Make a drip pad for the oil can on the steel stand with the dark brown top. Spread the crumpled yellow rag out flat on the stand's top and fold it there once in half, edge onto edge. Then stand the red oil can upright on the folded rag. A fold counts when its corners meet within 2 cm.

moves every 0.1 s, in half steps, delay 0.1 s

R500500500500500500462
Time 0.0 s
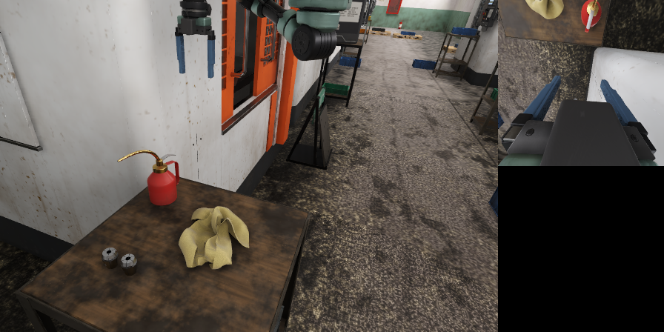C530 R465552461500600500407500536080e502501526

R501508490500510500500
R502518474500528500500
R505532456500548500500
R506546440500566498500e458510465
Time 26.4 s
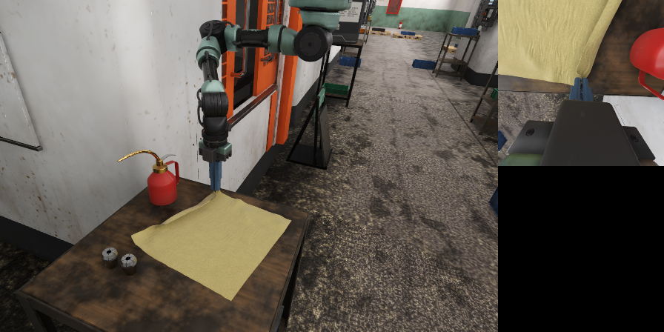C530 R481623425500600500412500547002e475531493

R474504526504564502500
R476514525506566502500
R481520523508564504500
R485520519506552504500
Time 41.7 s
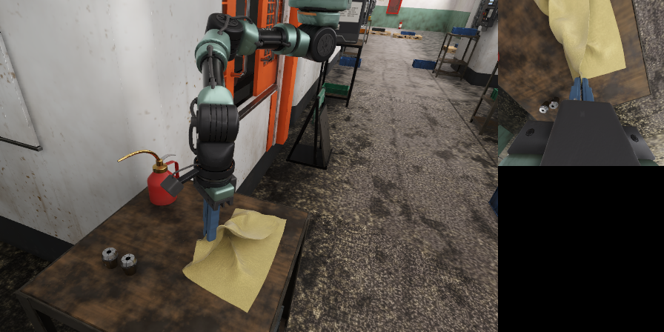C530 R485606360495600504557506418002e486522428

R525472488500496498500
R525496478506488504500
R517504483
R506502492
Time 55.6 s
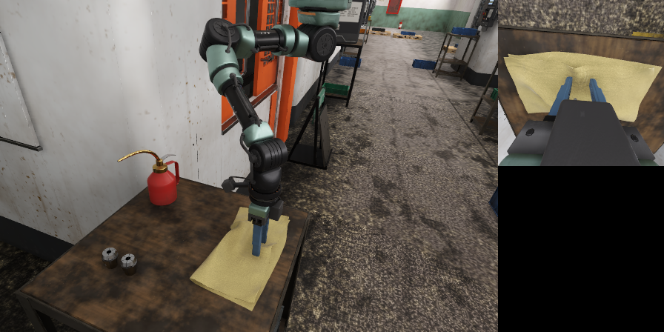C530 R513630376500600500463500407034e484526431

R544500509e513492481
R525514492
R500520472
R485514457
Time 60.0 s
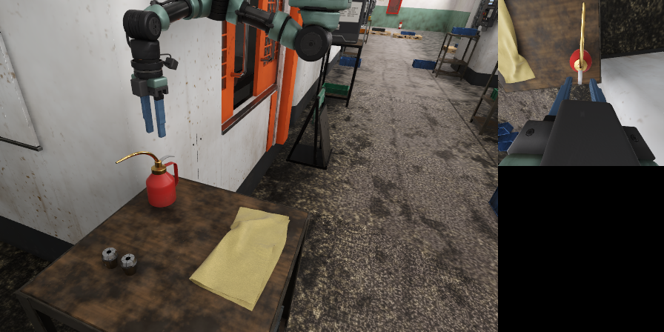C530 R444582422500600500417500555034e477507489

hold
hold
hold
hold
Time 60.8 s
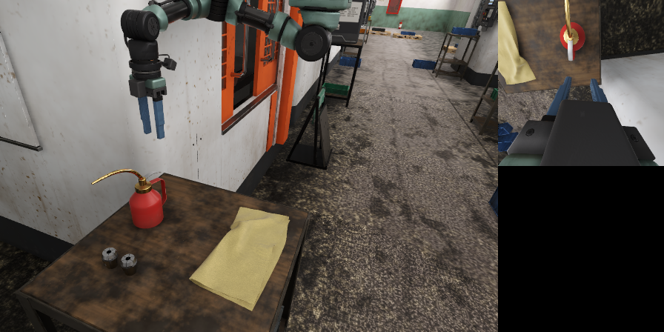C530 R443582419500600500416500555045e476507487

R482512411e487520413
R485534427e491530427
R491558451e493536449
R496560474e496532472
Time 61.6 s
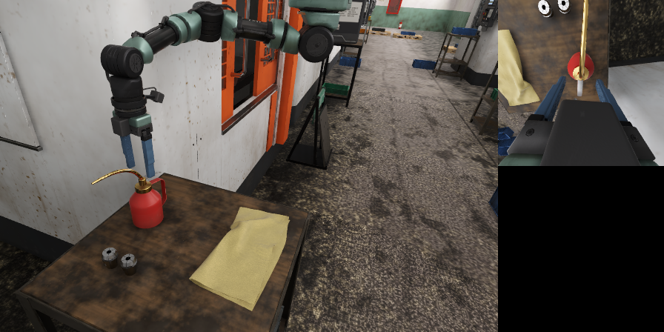C530 R440596399500600500416500555060e473518465

hold
R500518498
R500538496
R500544496
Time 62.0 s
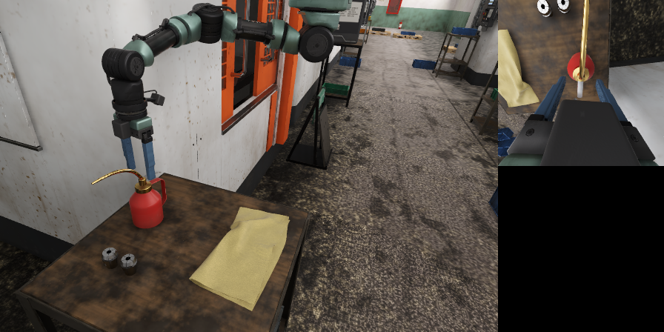C530 R440599399500600500416500555060e473519465

R500542498
R500538500
R500530500
R500518500
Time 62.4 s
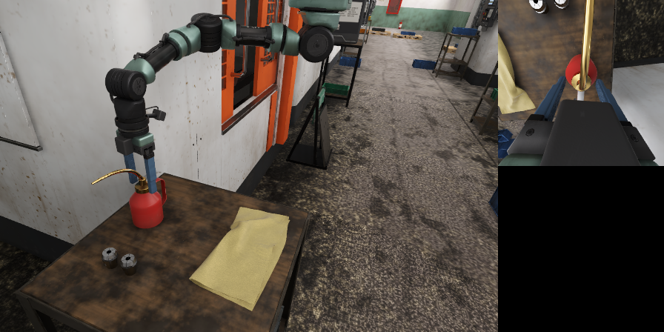C530 R440608399500600500416500555060e472525464

hold
hold
hold
R500500500500500500460
R500500500500500500460
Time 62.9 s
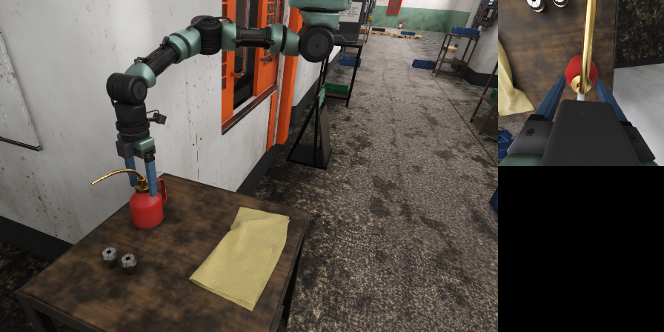C530 R440609399500600500416500555060e472526464

R500500500500500500460
R502500500500500500460
hold
hold
hold
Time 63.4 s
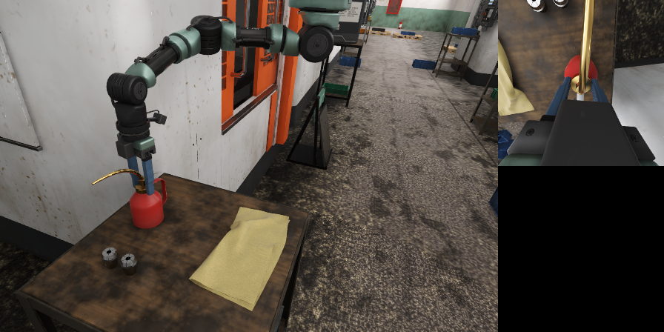C530 R440609399500600500416500555039e472526464

hold
R504476496e502480502
R512452495e502464504
R523436489e503458508
R537434486e504462506
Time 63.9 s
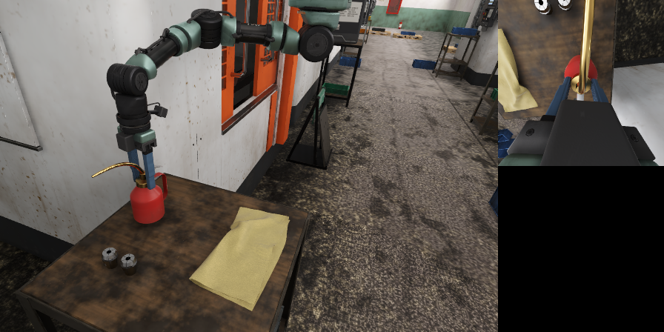C530 R442603398500600500416500555039e473522464

R560452476e504466498
R582478465e504476492
R593492460e505482484
R595496460e505486478
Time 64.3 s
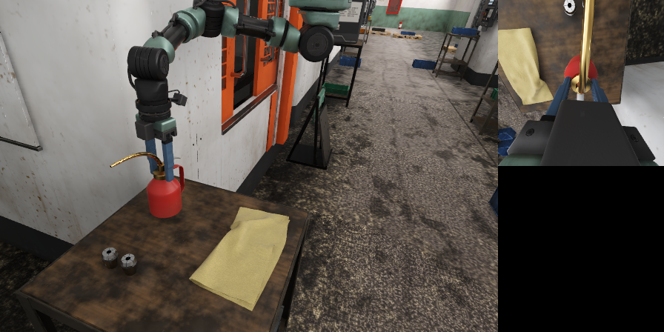C530 R457595392500600500416500555039e473515464

R593496462e506490472
R595498462e508488466
R595498462e511488459
R593496462e511494457
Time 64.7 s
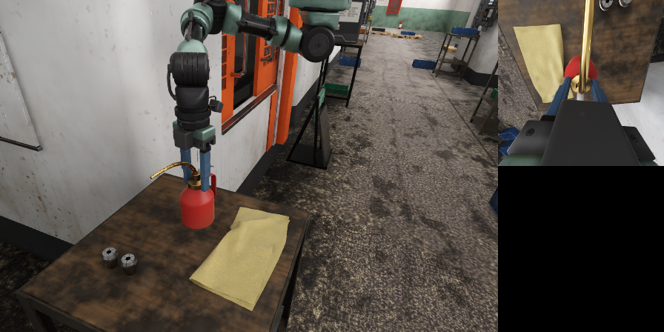C530 R478595384500600500416500555039e475512458

R593496462e513496453
R590500464e515500451
R578512467e515504455
R562524474e515508457
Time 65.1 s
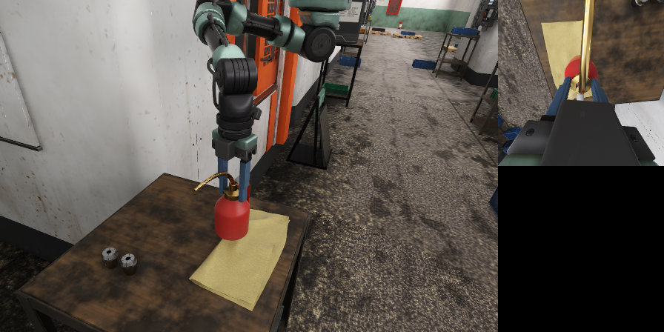C530 R498595376500600500416500555039e478511447

R539532484
R521534491
R508520499
R502504500
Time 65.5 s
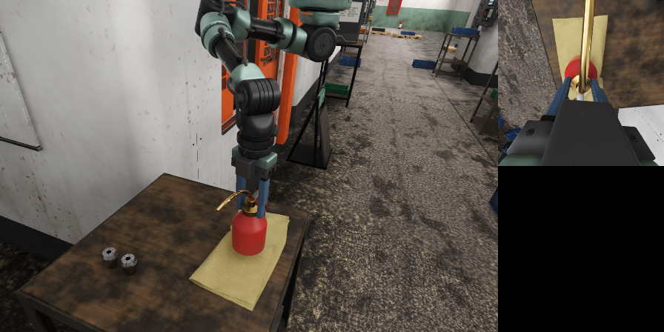C530 R506602372500600500416500555039e480515439

hold
hold
R500514500
R500530500
R500528500
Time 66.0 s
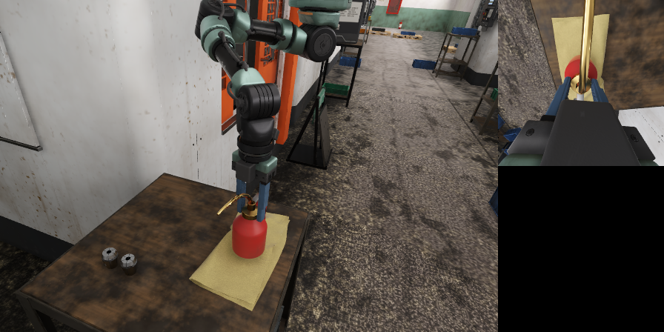C530 R506605372500600500416500555039e480516439

R500518500
R500508502
hold
hold
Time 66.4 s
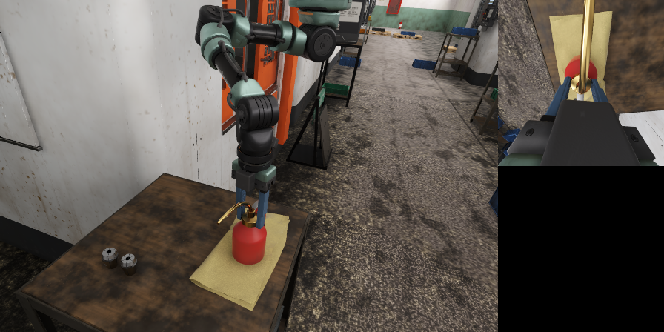C530 R506609372500600500416500555039e480519438

R500500500500500500521
hold
hold
hold
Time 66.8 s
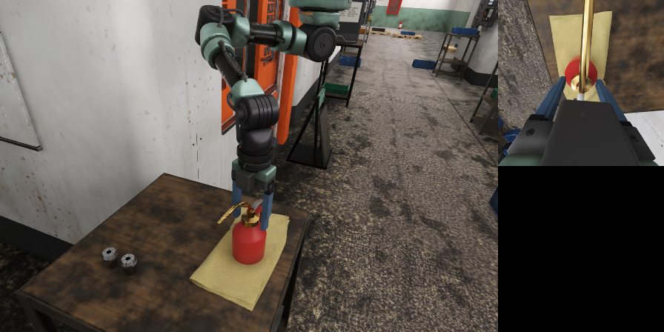C530 R506609372500600500416500555060e480519438

R500494500
R500486500
R500466500
R500440500e501462512
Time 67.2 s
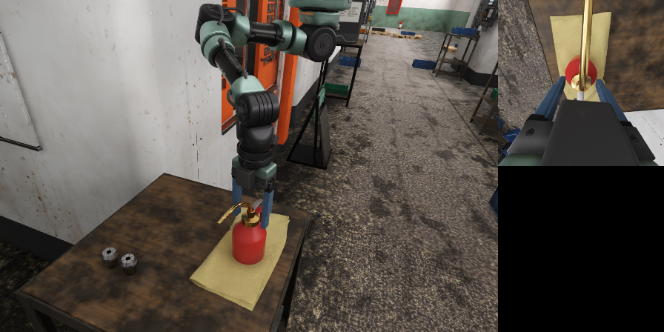C530 R506606372500600500416500555060e480518439

R500420502e505450510
R500408502e505450514
R505410512e505452522
R514420531e496468534
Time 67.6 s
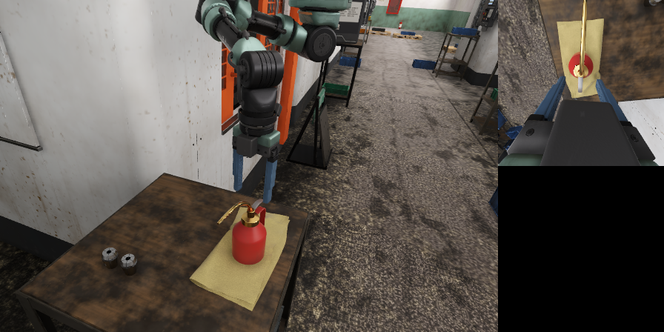C530 R506588373500600500416500555060e481509441

R519436541e490488537
R516458537e490498531
R510478525e493504520
R505492510
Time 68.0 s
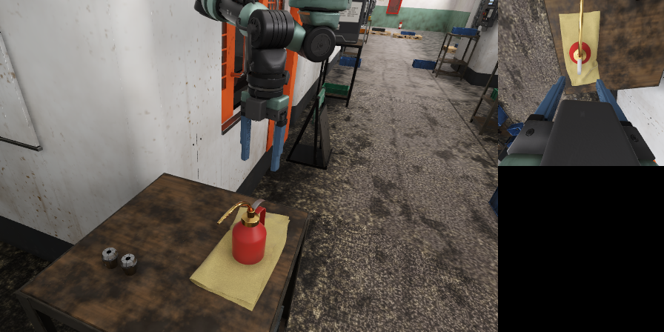C530 R509576381500600500416500555060e479504449

hold
hold
R500500500
hold
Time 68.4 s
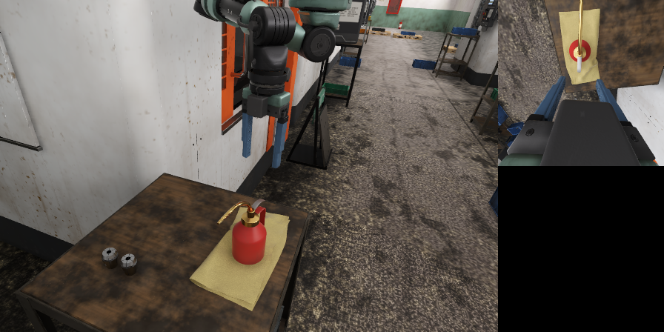C530 R510575382500600500416500555060e479505450

hold
hold
hold
hold
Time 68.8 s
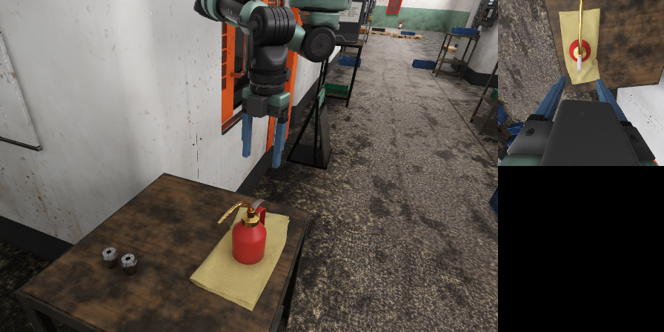C530 R510575382500600500416500555060e479505450

done
